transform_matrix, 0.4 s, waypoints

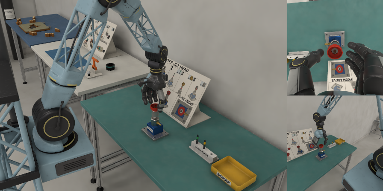R 584 154 984, 0 0 -100, 0 100 0, 71, tips 0 -48 176, 30 46 178, 0 46 178, -30 46 178. Camera -50 -953 1734, 40 78 -48, 89 -46 0
matrix: -1.000 0.001 -0.001 0.584 0.001 1.000 -0.001 0.154 0.001 -0.001 -1.000 0.984; gripper: 0.071; thumb: 0.000 -0.048 0.176; index: 0.030 0.046 0.178; middle: 0.000 0.046 0.178; ring: -0.030 0.046 0.178

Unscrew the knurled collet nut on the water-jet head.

matrix: -1.000 0.000 0.000 0.584 0.000 1.000 0.000 0.153 0.000 0.000 -1.000 0.962; gripper: 0.072; index: 0.030 0.047 0.178; ring: -0.030 0.047 0.178
